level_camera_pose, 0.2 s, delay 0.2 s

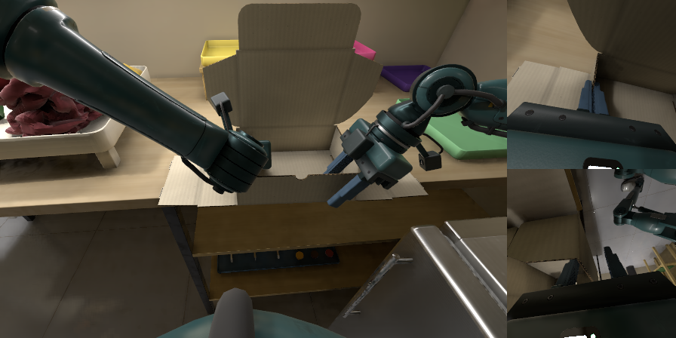R 142 301 281, -50 87 -4, 8 0 -100, 46. L -33 294 380, -6 57 82, 100 0 8, 2. Base. Head -4 42. Camera 343, 0 67 74, 100 0 0
R535575320450587496508500400046 L492573345494557582600500508002 B500500500 E500500

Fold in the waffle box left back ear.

R537573320 L492574345494556582600500508000
